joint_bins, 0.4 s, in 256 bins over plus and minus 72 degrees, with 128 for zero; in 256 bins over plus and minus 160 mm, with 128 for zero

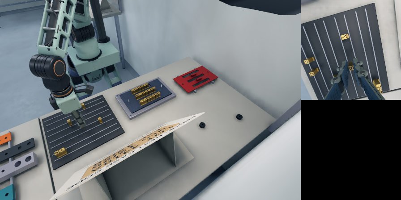R joints -9 31 -42 105 25 53 46, 466 -187 62, 1 -1 -100, 100 0 1, 13. Torso joints 313. Base. Camera 920 -140 618, -54 36 -76, 54 84 1

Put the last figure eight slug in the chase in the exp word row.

109 116 124 137 120 128 145 20 128 128 128 128
